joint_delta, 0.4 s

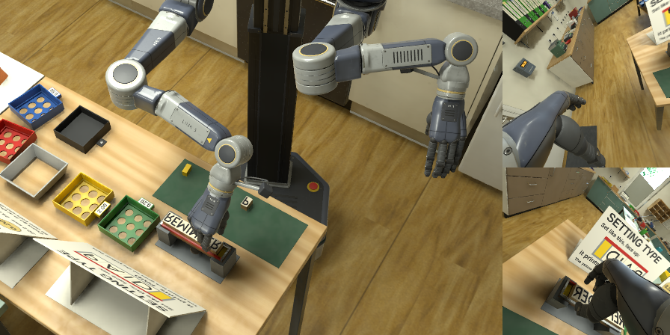R joints 15 83 -95 74 47 -81 90, 609 -70 113, 0 0 -100, 91 -42 0, 24, tips 15 20 124, 15 74 125, 6 44 72, -10 40 62, -22 40 56. L joints -14 105 74 107 -71 -102 -89, 422 399 300, 0 0 -100, -100 0 0, 96, tips 15 12 123, 21 -106 124, 4 -106 125, -13 -107 122, -28 -104 102. Torso joints 629. Base. Camera 1327 100 1408, -59 -7 -81, -13 99 1

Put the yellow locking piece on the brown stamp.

R596504482677487457554501t500500500m500500502r500500503l501499504 L500500500501500500500500t500500500 B500500500
